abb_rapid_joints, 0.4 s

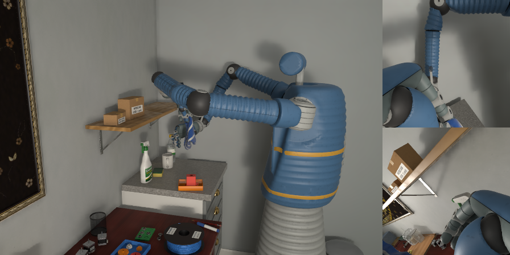R joints 117 20 2 92 -97 66 105, 685 -132 1144, -29 91 -30, 95 30 -1, 48, tips 27 38 198, 37 112 200, 7 112 199, -22 112 193. L joints 99 28 95 77 -42 -74 -45, 627 1 1309, -22 -17 -96, 9 98 -20, 0, tips 25 -64 198, 38 -84 201, 7 -81 199, -22 -81 194. Torso joints 411. Camera 128 1709 1637, 26 -94 -21, -96 -27 0
T_ROB_R: MoveAbsJ [117.4,19.7,1.8,92.1,-96.8,65.8,105.0], vmax, fine, tool0;
T_ROB_R: g_MoveTo 47.7;
T_ROB_R: Set_thumb [26.6,38.4,197.9];
T_ROB_R: Set_index [36.9,111.7,199.8];
T_ROB_R: Set_middle [7.3,112.2,199.3];
T_ROB_R: Set_ring [-22.0,112.4,193.3];
T_ROB_L: MoveAbsJ [98.7,28.5,95.0,77.3,-42.5,-73.5,-45.2], vmax, fine, tool0;
T_ROB_L: g_MoveTo 0.0;
T_ROB_L: Set_thumb [24.6,-63.7,198.1];
T_ROB_L: Set_index [37.6,-84.1,201.1];
T_ROB_L: Set_middle [6.6,-80.8,198.6];
T_ROB_L: Set_ring [-21.9,-80.6,194.0];
Set_torso [410.8];

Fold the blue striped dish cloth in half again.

T_ROB_R: MoveAbsJ [112.8,16.0,3.3,83.2,-102.4,71.7,111.0], vmax, fine, tool0;
T_ROB_R: g_MoveTo 48.0;
T_ROB_R: Set_thumb [26.8,38.2,198.0];
T_ROB_R: Set_index [36.9,111.7,200.0];
T_ROB_R: Set_middle [7.3,111.6,198.9];
T_ROB_L: MoveAbsJ [98.7,28.4,95.0,77.2,-42.4,-73.6,-45.2], vmax, fine, tool0;
T_ROB_L: g_MoveTo 0.5;
T_ROB_L: Set_thumb [29.6,-90.8,187.7];
T_ROB_L: Set_index [35.8,-64.7,194.1];
T_ROB_L: Set_middle [7.2,-76.3,196.5];
T_ROB_L: Set_ring [-21.9,-80.5,194.0];
